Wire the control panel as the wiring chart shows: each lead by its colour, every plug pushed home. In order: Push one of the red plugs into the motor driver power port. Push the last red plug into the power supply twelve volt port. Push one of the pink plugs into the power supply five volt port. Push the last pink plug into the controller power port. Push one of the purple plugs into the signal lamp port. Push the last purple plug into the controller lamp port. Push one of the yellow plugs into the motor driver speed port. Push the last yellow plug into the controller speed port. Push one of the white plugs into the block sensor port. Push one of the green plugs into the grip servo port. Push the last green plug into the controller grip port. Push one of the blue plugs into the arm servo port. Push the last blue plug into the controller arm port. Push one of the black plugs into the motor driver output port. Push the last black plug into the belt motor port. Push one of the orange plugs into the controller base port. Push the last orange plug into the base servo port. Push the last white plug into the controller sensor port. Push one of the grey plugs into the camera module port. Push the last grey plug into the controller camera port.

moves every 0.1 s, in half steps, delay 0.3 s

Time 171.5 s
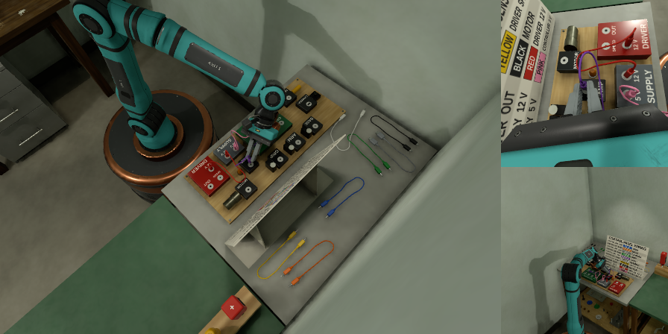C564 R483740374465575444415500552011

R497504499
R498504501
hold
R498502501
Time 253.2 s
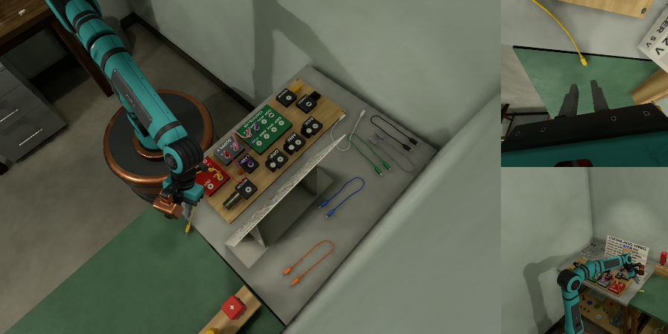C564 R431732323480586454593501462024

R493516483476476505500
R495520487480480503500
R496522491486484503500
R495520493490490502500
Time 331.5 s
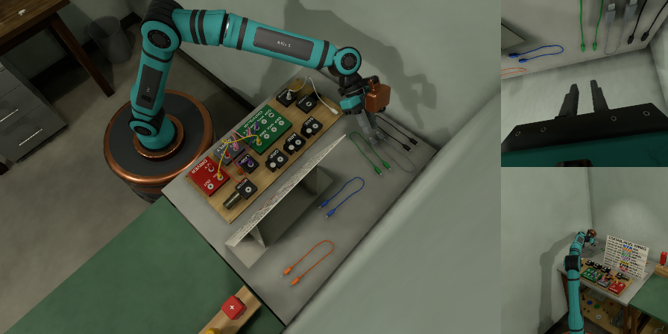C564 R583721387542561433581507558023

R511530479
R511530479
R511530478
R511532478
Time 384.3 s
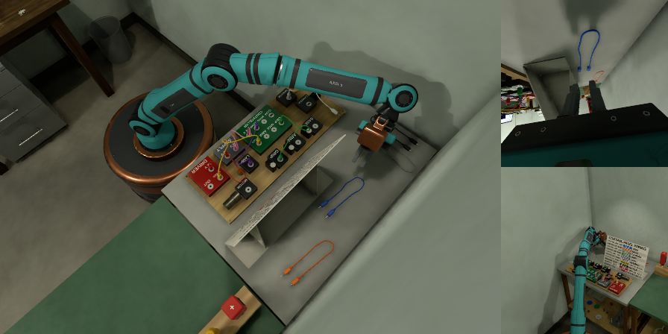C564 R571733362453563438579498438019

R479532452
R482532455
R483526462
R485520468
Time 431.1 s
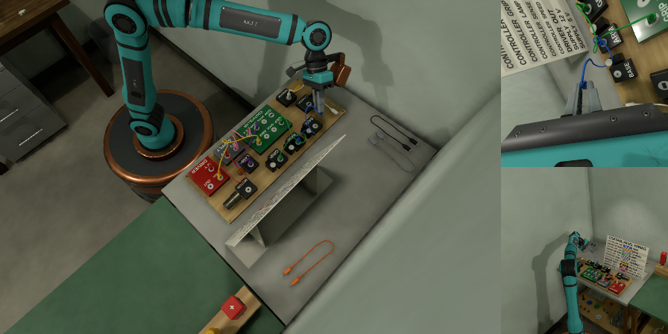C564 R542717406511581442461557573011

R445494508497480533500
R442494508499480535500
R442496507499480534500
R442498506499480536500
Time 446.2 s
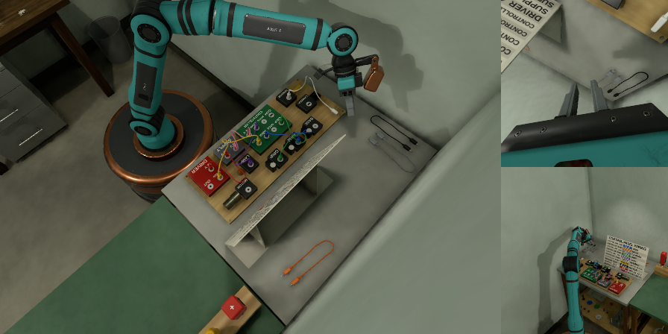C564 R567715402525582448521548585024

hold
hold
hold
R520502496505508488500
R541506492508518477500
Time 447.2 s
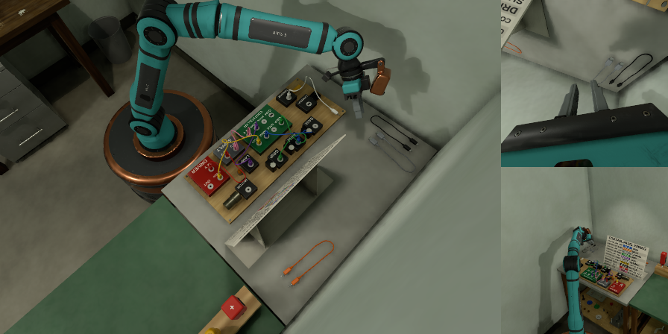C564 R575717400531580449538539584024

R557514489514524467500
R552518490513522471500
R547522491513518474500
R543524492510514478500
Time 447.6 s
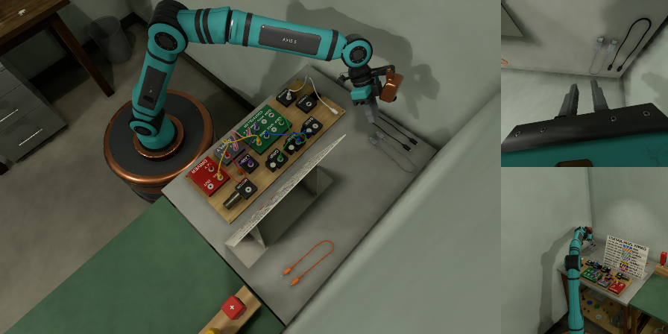C564 R586720398538578451555524580024

R541526492508510482500
R540528492504506490500
R538528493503504494500
R540528494
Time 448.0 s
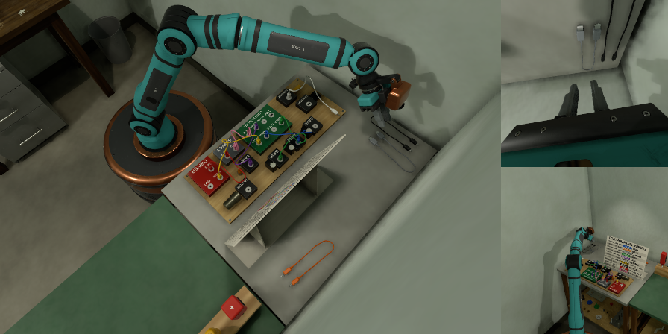C564 R596724396545575452568506573024

R541528493
R539526491
R537526491
R537526491
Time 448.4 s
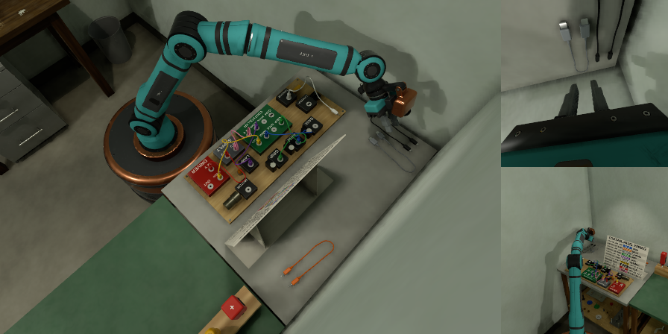C564 R603730395548574452571500570024

R537528494
R534528494
R530526495
R524522495
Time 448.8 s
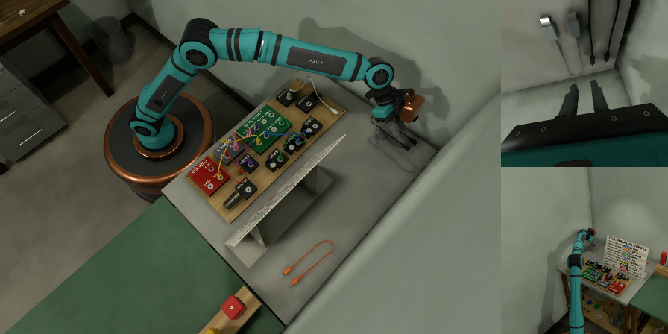C564 R612736393548574452571499570024

R518520496
R514518497
R511518497
R510514498
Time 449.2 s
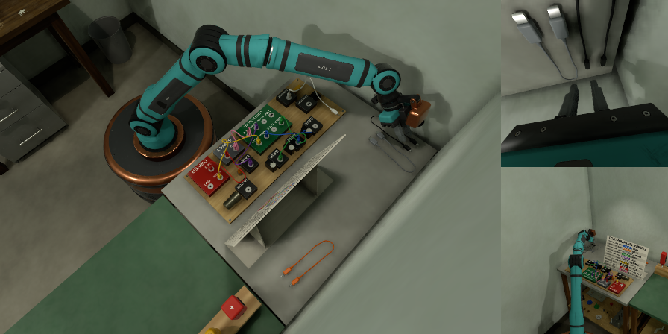C564 R618741392548574452571499570024

R507510499
R503506500
R501504499
R500500500
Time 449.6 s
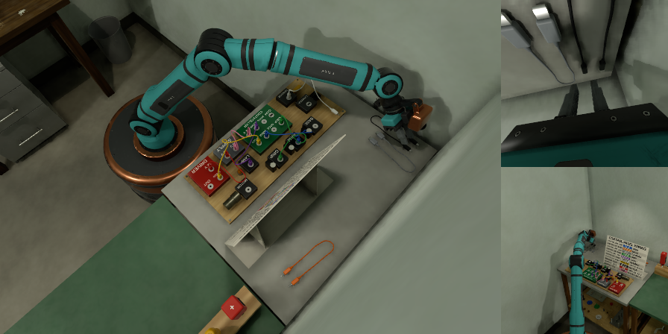C564 R621746391548574452571499570024

hold
hold
hold
R499502499
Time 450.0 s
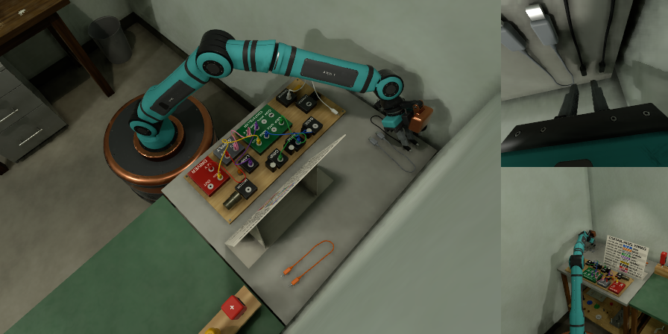C564 R622747391548573452571499570024

R500508500500502500503
R503518497
R504524499500504500496
R506526497
R504522498
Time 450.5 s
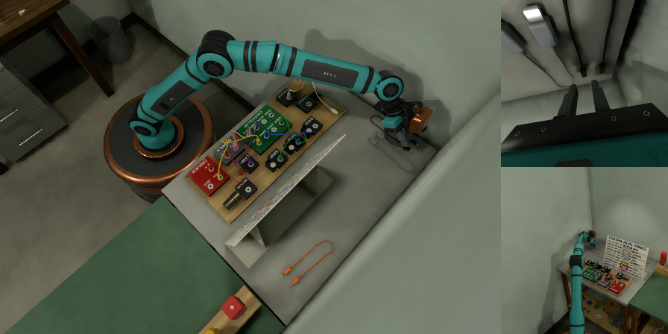C564 R622748391547573452572500570027

R501516499
R500512497
R500508497
R499504499
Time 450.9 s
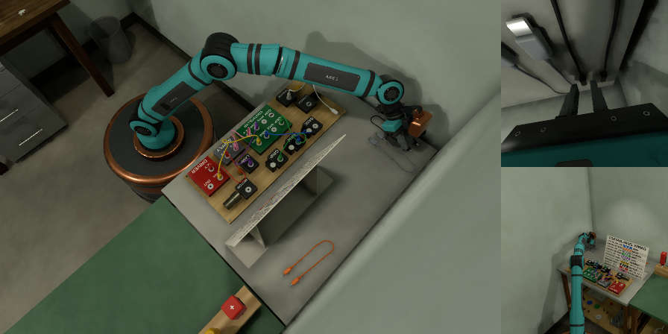C564 R623753390547574451573500569022

hold
hold
hold
R499496501500500500478
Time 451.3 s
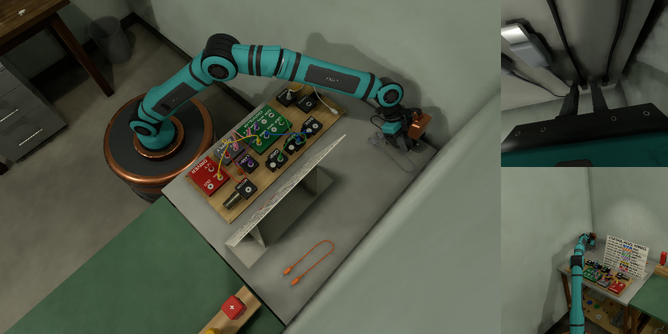C564 R624756390547574451573500569022

hold
hold
hold
hold
hold
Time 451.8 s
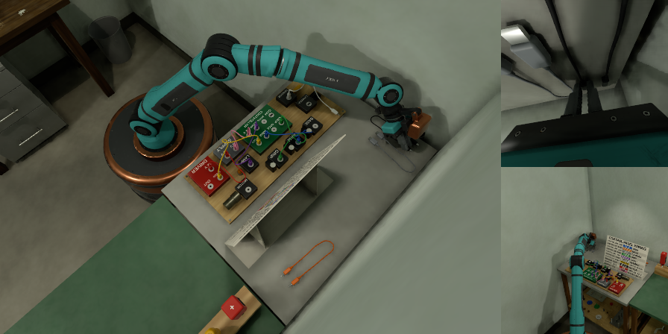C564 R624755390547574451573500569011

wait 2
R497494500
R497492500
R497488500
R497484500
R497478500
R496472499
R494466500
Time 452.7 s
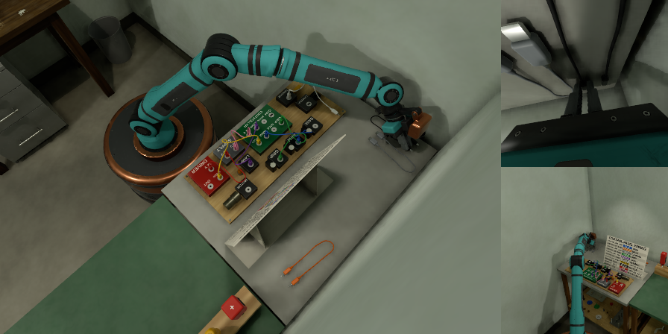C564 R624755390547574451573500569011

R494460503
R494452503
R494442503499498499500
R494434500
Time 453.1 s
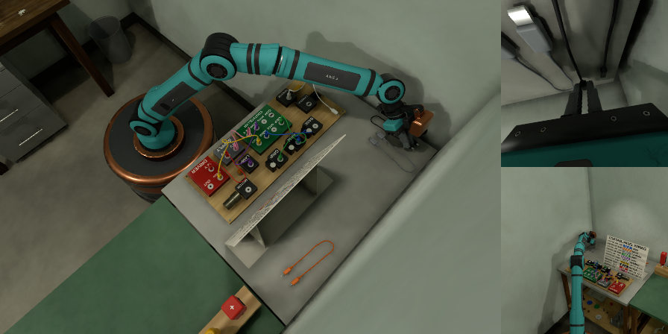C564 R623750390547574451573500569011

R494430500497496497500
R496428502
R494424503497496497500
R494420503497494497500
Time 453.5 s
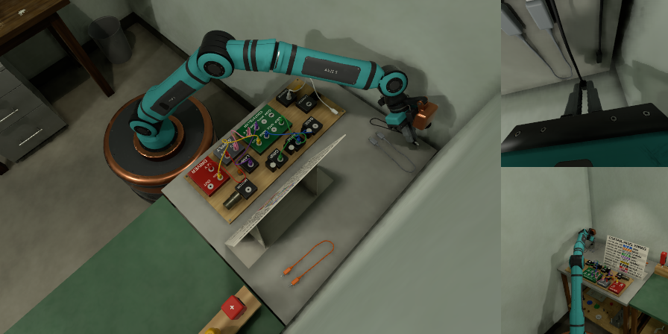C564 R623740390547573451572500569011

R493416504497494497500
R493414504497494497500
R494414506497494497500
R494414506496494496500
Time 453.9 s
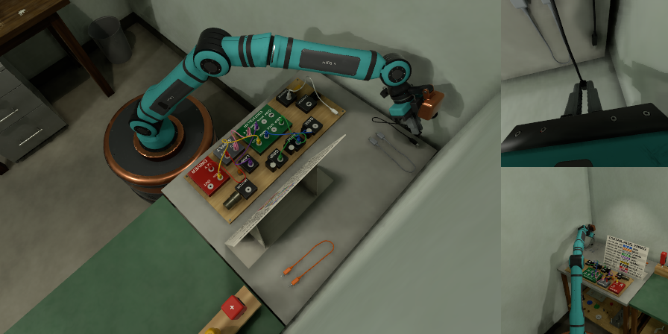C564 R622727391550572451570500572011

R494414503
R493416504496496496500
R493416504496496496500
R493416507496494496500
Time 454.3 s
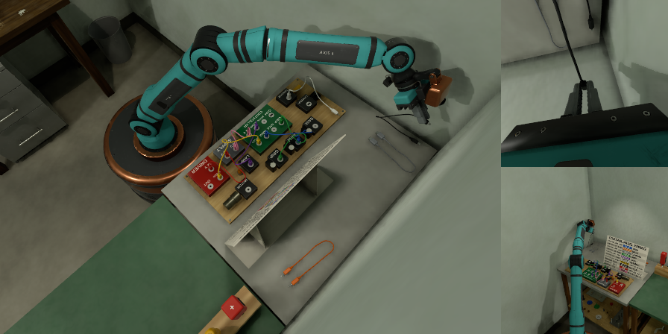C564 R621712391553570452567500574011

R494414505495494494500
R493416504495494494500
R493418504495494494500
R491416505496496493500
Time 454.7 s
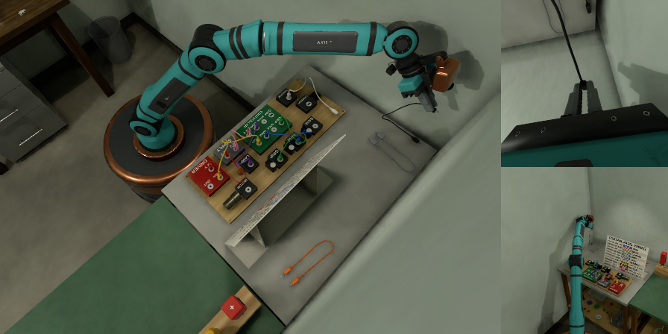C564 R621697392556567452565500576011

R493418504496496493500
R493420503495496494500
R493420503495494494500
R489424506495494494500
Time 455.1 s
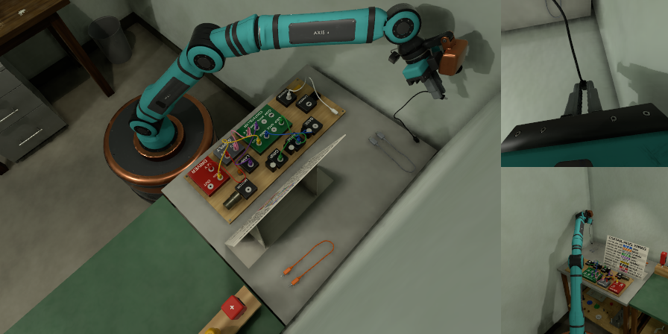C564 R620683393560564452563500578011

R485424507495496494500
R479430508496496495500
R476436511
R468442511499496498500
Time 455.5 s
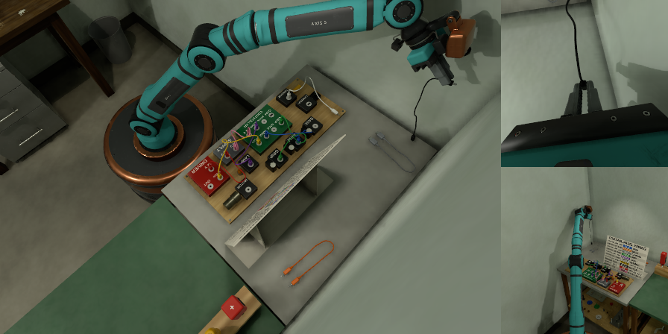C564 R619669393564560452560500580011

R461448514500498500500
R453452517501498502500
R448456520
R443464521502500503500
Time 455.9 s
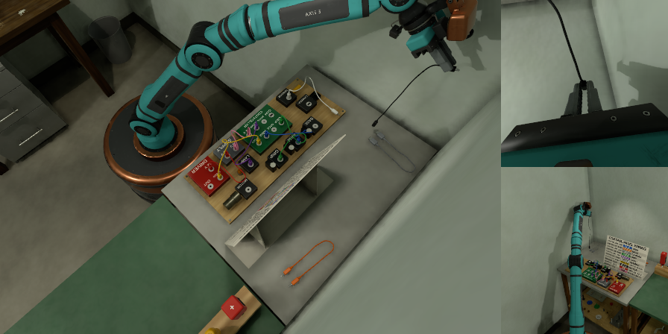C564 R615658395566558453558500581011

R437468522503500505500
R435468522505500507500
R436470521505500507500
R456480514
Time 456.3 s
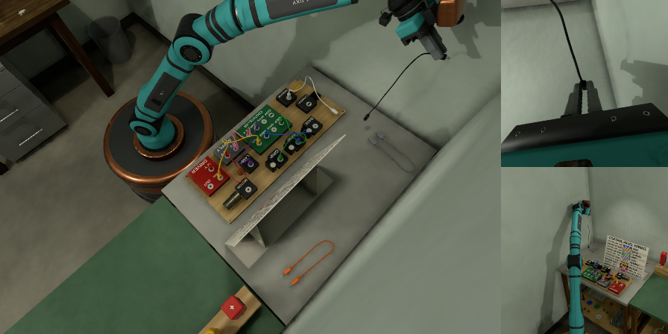C564 R606651399565560453558500582011

hold
hold
R498498501
hold
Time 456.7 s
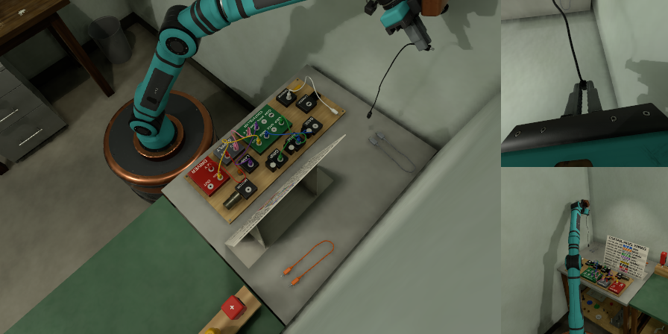C564 R596647402563563455558500582011

hold
hold
R496496501
hold
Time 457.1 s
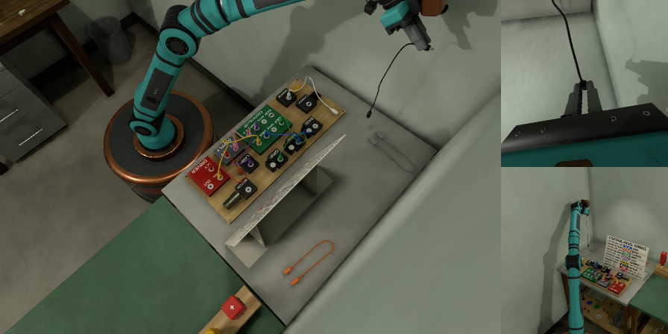C564 R596647402563563455558500582011

R494496502
hold
hold
hold
R474488509501500502500
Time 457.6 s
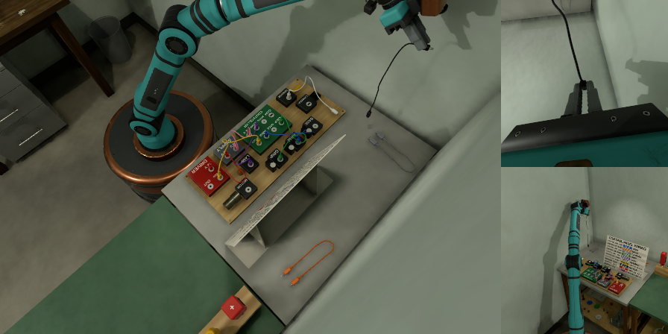C564 R596647402563563455558500582011

R450480516502502503500
R428470519506504505500
R424472520507506507500
R426480517509510509500
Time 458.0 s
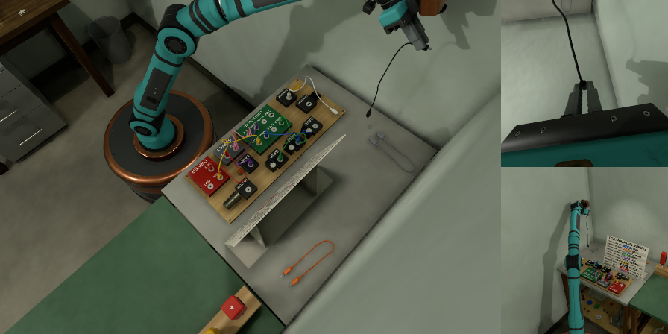C564 R594647403563564455558500581011

R424482514510512510500
R419482512510516510500
R416484511512516511500
R414486510512520511500
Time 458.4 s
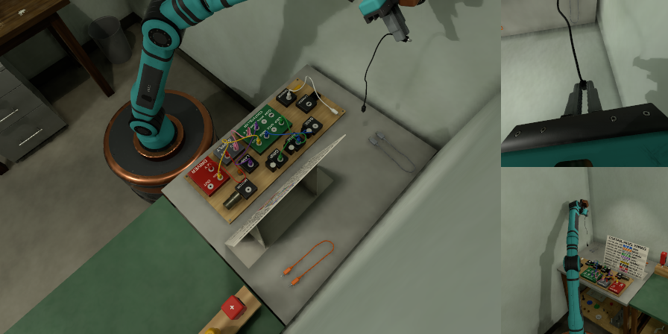C564 R583643406559567456561499579011

R413488508513520512500
R412488506512522513500
R411488508514522514500
R411488508513522512500
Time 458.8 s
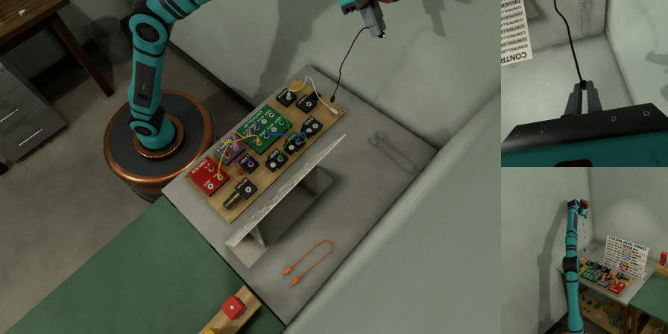C564 R566641408549575455570498571011

R413490507514522512500
R413492500514524511500
R416494495514526511500
R419494490515526510500
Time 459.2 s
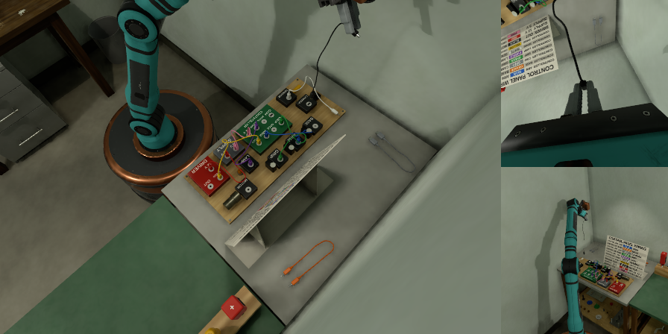C564 R551639409537582456579498561011

R421494486514526508500
R422496479515528506500
R423496474515530506500
R426498470516530503500
